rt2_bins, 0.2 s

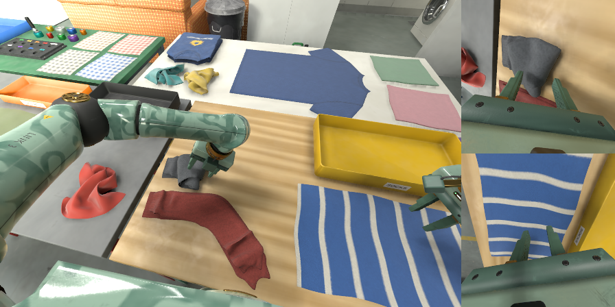R 353 -375 981, 0 0 -100, 95 31 0, 33. L 445 161 893, 0 46 -89, 2 -89 -46, 58. Base. Head 10 52. Camera 127 13 1405, 61 11 -79, 17 -99 0

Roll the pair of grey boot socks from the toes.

0 128 128 128 128 128 128 179 128 130 122 128 128 128 121 128 128 128 128 128
